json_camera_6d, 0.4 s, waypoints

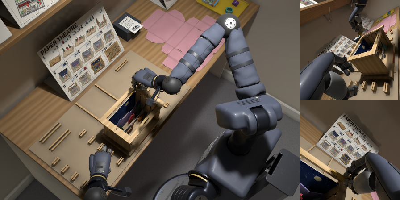R -52 -58 1380, -24 29 93, -75 -66 1, 0, tips 15 39 124, 24 55 125, 6 54 125, -10 42 57, -22 41 52. L -166 230 1230, -5 8 100, -4 100 -9, 31, tips 15 -23 124, 24 -70 125, 6 -69 125, -10 -40 66, -21 -39 60. Base. Camera 2194, 7 -52 -85
{"right": {"position": [-0.052, -0.058, 1.380], "rotation": [-0.614, 0.693, -0.378, -0.752, -0.659, 0.011], "gripper": 0.000, "thumb": [0.015, 0.039, 0.124], "index": [0.024, 0.055, 0.125], "middle": [0.006, 0.054, 0.125], "ring": [-0.010, 0.042, 0.057], "little": [-0.022, 0.041, 0.052]}, "left": {"position": [-0.166, 0.230, 1.230], "rotation": [0.998, 0.045, 0.047, -0.041, 0.995, -0.086], "gripper": 0.031, "thumb": [0.015, -0.023, 0.124], "index": [0.024, -0.070, 0.125], "middle": [0.006, -0.069, 0.125], "ring": [-0.010, -0.040, 0.066], "little": [-0.021, -0.039, 0.060]}, "base": [0.000, 0.000, 0.000]}

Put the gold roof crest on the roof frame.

{"right": {"position": [-0.023, 0.026, 1.328], "rotation": [-0.625, 0.695, -0.355, -0.727, -0.684, -0.058], "gripper": 0.000, "thumb": [0.016, 0.047, 0.122], "index": [0.023, 0.051, 0.124], "middle": [0.006, 0.051, 0.124], "ring": [-0.011, 0.042, 0.057], "little": [-0.021, 0.040, 0.053]}, "left": {"position": [-0.166, 0.231, 1.230], "rotation": [0.998, 0.045, 0.047, -0.041, 0.996, -0.085], "gripper": 0.032, "thumb": [0.015, -0.023, 0.124], "index": [0.024, -0.070, 0.125], "middle": [0.006, -0.070, 0.125], "ring": [-0.010, -0.040, 0.066], "little": [-0.021, -0.039, 0.060]}, "base": [0.000, 0.000, 0.000]}
